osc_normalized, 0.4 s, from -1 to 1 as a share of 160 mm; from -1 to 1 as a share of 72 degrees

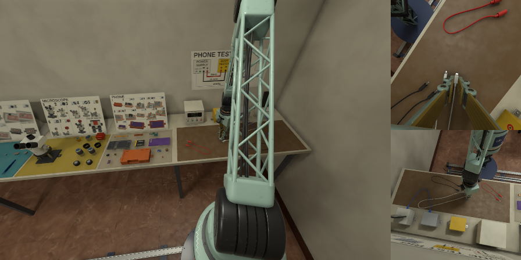R 455 -514 27, 0 0 -100, 99 -16 0, 12. Base. Camera 40 154 830, 53 -49 -69, -68 -73 0

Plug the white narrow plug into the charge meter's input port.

[-0.024, -0.197, 0.215, 0.000, 0.001, -0.212, 0.92, 0.000, 0.000, 0.000]
